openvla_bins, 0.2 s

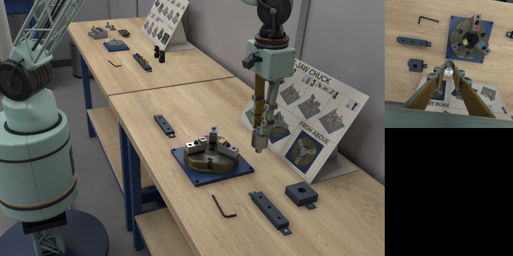R 205 -13 1158, -1 87 49, -40 -46 79, 29. Base. Camera 717, 3 -87 -50

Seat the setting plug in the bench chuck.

97 107 122 128 128 128 2 128 128 128
